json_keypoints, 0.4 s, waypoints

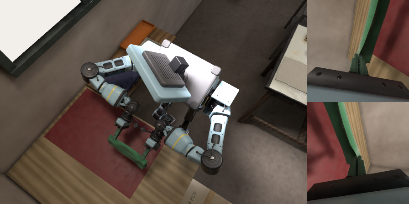R 528 -139 180, 88 0 -47, 47 0 88, 2. L 527 60 180, 88 -1 -47, -47 0 -88, 2. Base. Camera 683 243 1364, -35 -25 -90, -58 82 0
{"right": {"points": [422.5, -138.9, 236.3, 523.1, -139.3, 169.8, 533.5, -139.3, 189.4]}, "left": {"points": [421.0, 61.5, 236.9, 521.7, 60.5, 170.6, 532.1, 60.4, 190.1]}, "base": [0.0, 0.0, 0.000]}

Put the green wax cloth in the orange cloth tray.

{"right": {"points": [421.1, -139.4, 236.4, 521.1, -139.8, 168.8, 532.9, -139.8, 190.9]}, "left": {"points": [419.8, 61.1, 236.6, 521.1, 60.1, 171.5, 530.4, 60.0, 189.1]}, "base": [-31.2, 5.2, -0.159]}
